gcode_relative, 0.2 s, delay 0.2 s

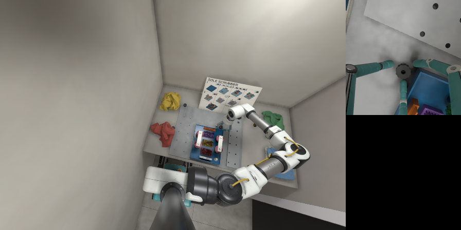R 481 -338 809, 0 0 -100, -98 20 0, 45, tips 0 -29 200, 26 15 200, -25 14 200. Base. Camera 45 -1 1915, 40 7 -92, 16 -99 -1

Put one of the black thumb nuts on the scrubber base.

G91 G1 X0.0 Y0.0 Z0.0 A0.0 B0.0 C0.0 S38.1
M100 (thumb) 0.0 6.2 0.0
M100 (index) -5.5 -3.4 0.2
M100 (middle) 6.1 -3.0 0.0
